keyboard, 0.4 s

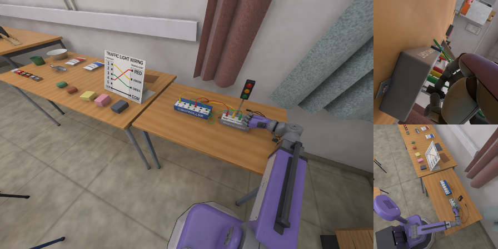R 366 541 533, -10 31 94, -99 1 -11, 0, tips 18 35 103, 19 58 104, 7 34 78, -8 29 70, -17 31 63. Base. Head 23 49. Camera 610, 0 75 66, 100 0 0

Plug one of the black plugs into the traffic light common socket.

> f3 thumb 0 3 -1 index 1 -3 -1 middle 0 -1 -6 ring 1 0 -3 little 0 0 -4
